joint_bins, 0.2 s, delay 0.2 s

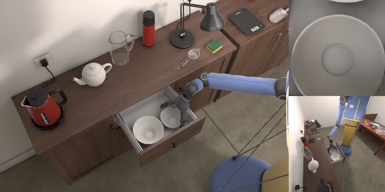R joints -4 10 1 87 -49 -53 93, 628 -204 642, 29 30 -91, 71 -70 -1, 152, tips 0 -100 172, 15 99 173, -15 99 173. Torso joints 940. Camera 605 650 2310, 12 -50 -86, -97 -23 0

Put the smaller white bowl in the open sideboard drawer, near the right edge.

128 126 136 140 106 119 145 255 128 128 128 128 128 128 128 128 128 128
